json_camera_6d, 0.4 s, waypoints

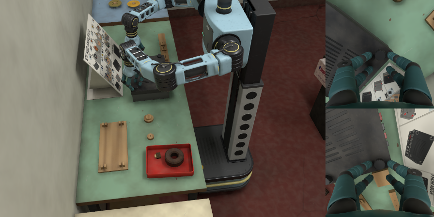R -157 -296 1814, 4 68 73, -98 -12 17, 31, tips 18 -24 131, 19 24 131, -19 23 131, -19 -23 131. L -147 -123 1649, 4 68 73, -74 51 -44, 32, tips 19 24 132, 19 -24 131, -19 -23 131, -19 23 131. Base. Camera 2030, -4 -68 -73
{"right": {"position": [-0.157, -0.296, 1.814], "rotation": [-0.206, 0.719, -0.664, -0.978, -0.124, 0.170], "gripper": 0.031, "thumb": [0.018, -0.024, 0.131], "index": [0.019, 0.024, 0.131], "middle": [-0.019, 0.023, 0.131], "ring": [-0.019, -0.023, 0.131]}, "left": {"position": [-0.147, -0.123, 1.649], "rotation": [0.672, 0.520, -0.528, -0.740, 0.512, -0.437], "gripper": 0.032, "thumb": [0.019, 0.024, 0.132], "index": [0.019, -0.024, 0.131], "middle": [-0.019, -0.023, 0.131], "ring": [-0.019, 0.023, 0.131]}, "base": [0.000, 0.000, 0.000]}

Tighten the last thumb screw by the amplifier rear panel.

{"right": {"position": [-0.176, -0.291, 1.810], "rotation": [0.802, 0.411, -0.433, -0.595, 0.602, -0.532], "gripper": 0.031, "thumb": [0.018, -0.024, 0.131], "index": [0.019, 0.024, 0.131], "middle": [-0.019, 0.023, 0.131], "ring": [-0.019, -0.023, 0.131]}, "left": {"position": [-0.152, -0.108, 1.636], "rotation": [0.949, -0.255, 0.184, 0.311, 0.684, -0.659], "gripper": 0.031, "thumb": [0.019, 0.024, 0.131], "index": [0.019, -0.024, 0.131], "middle": [-0.019, -0.023, 0.131], "ring": [-0.019, 0.023, 0.131]}, "base": [0.000, 0.000, 0.000]}
